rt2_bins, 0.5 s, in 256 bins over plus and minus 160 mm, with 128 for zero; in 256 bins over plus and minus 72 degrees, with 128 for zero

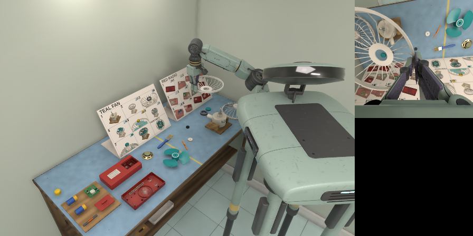R 680 276 321, 3 -3 -100, -61 79 -4, 4. Base. Camera -613 468 1043, 81 -6 -58, -7 -100 0

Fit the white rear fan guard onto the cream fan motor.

0 128 128 128 128 128 128 254 126 125 126
